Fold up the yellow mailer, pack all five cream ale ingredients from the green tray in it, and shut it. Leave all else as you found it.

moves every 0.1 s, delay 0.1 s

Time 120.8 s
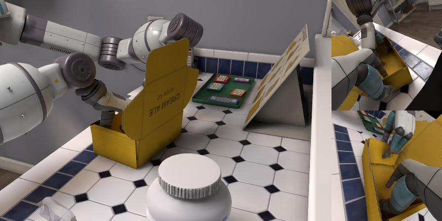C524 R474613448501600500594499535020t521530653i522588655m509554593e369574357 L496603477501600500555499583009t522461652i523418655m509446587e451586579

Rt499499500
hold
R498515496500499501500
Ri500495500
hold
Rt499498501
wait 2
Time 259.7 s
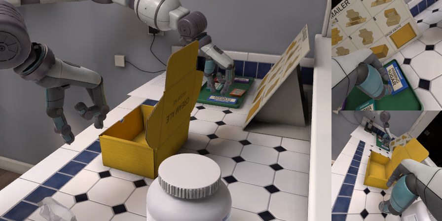C524 R459578401506600506571492570031t521522654i522593654m509554593e336546340 L551607537500600500408500539005t521460653i524424655m509446593e439523615

L500490500
L500497500
hold
hold
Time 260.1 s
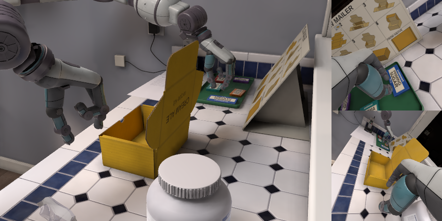C524 R459578401506600506571492570031t521522654i522593654m509554593e336546340 L551604537500600500408500539005t521460653i524424655m509446593e438523615

L505500485
L510500473
L508500477
hold
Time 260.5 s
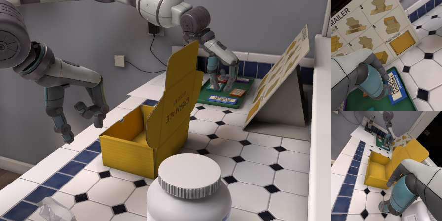C524 R459578400506600506571492570031t521522654i522593654m509554593e336545340 L554604529499600500408499539005t521460653i524424655m509446593e442523609

L500499500
hold
hold
hold
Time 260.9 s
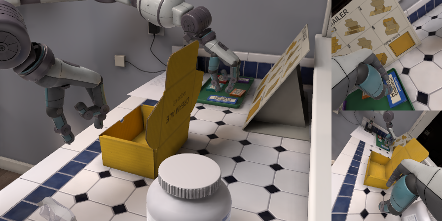C524 R459578401506600506571492570031t521522654i522593654m509554593e336545340 L553603529500600500408500539005t521460653i524424655m509446593e442523609

L501505500
L501508502
L500510503
L500509503e501499499
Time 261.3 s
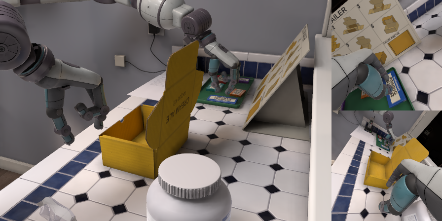C524 R459578400506600506571492570031t521522654i522593654m509554593e336546340 L554606530500600500408500539005t521460653i524424655m509446593e442524609

L500508502
L500506501
L500505500
L500506500
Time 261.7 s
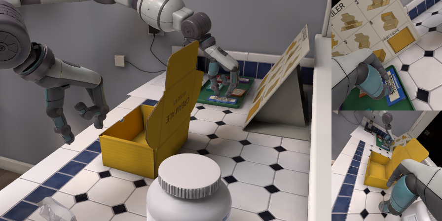C524 R459578400506600506571492570031t521522654i522593654m509554593e336546340 L554609530500600500408500539005t521460653i524424655m509446593e443524609

L498504504
L497501508
L496501511
L496501511
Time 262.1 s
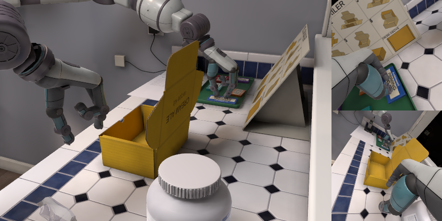C524 R459578400506600506571492570031t521522654i522593654m509554593e336546340 L552610534500600500408500539005t521460653i524424655m509446593e441524611

L495501510
L496500509
L498495506
L499489503
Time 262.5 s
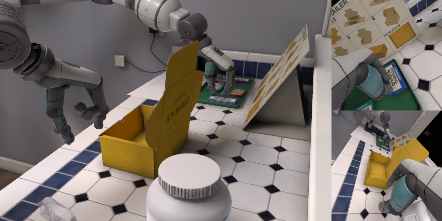C524 R459578401506600506571492570031t521522654i522593654m509554593e336546340 L551609537500600500408500539005t521460653i524424655m509446593e439524614

L500484500
L500485499
L500491499
L500497500
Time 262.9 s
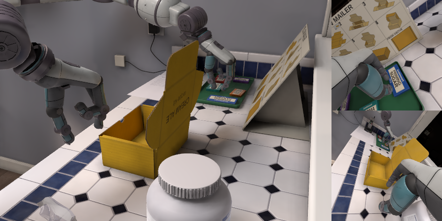C524 R459578400506600506571492570031t521522654i522593654m509554593e336546340 L551604537500600500408500539005t521460653i524424655m509446593e438523615

hold
hold
L505500485
L508500472e514496479
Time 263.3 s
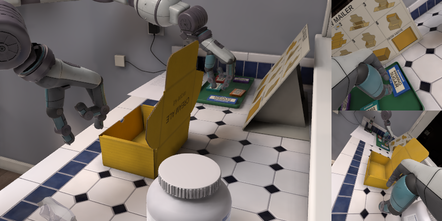C524 R459578401506600506571492570031t521522654i522593654m509554593e336546340 L552603535500600500408500539005t521460653i524424655m509446593e439523614

L507500476
L503500491
hold
hold
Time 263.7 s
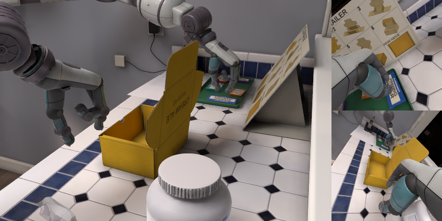C524 R459578400506600506571492570031t521522654i522593654m509554593e336546340 L553604529499600500408499539005t521460653i524424655m509446593e442522609

L500499501
hold
L501502499
L501506501
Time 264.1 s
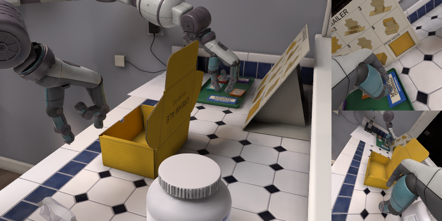C524 R459578400506600506571492570031t521522654i522593654m509554593e336545340 L553604529500600500408500539005t521460653i524424655m509446593e442522609

L502509504
L502510504
L502508503
L501507501
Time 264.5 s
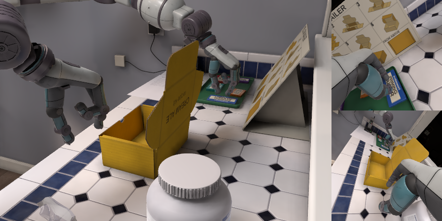C524 R459578401506600506571492570031t521522654i522593654m509554593e336545340 L554608530500600500408500539005t521460653i524424655m509446593e443524609

L500506500
L499506500
L499505503
L497503506
